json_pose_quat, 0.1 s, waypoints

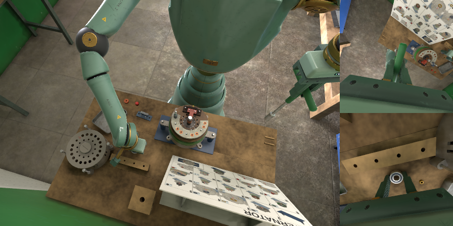R 531 -211 776, 0 0 -100, 1 -100 0, 34. L 359 219 1171, 0 0 -100, 34 -94 0, 14. Base. Camera 675 -20 1574, -40 -11 -91, -28 96 0
{"right": {"position": [0.531, -0.211, 0.776], "rotation": [0.000, -1.000, -0.005, 0.001], "gripper": 0.034}, "left": {"position": [0.359, 0.219, 1.171], "rotation": [0.000, 0.985, 0.174, 0.002], "gripper": 0.014}, "base": [0.000, 0.000, 0.000]}

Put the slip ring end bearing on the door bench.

{"right": {"rotation": [-0.001, -1.000, -0.004, 0.000], "gripper": 0.026}, "left": {"position": [0.358, 0.219, 1.172], "rotation": [0.001, 0.985, 0.174, -0.001], "gripper": 0.000}, "base": [0.000, 0.000, -0.001]}
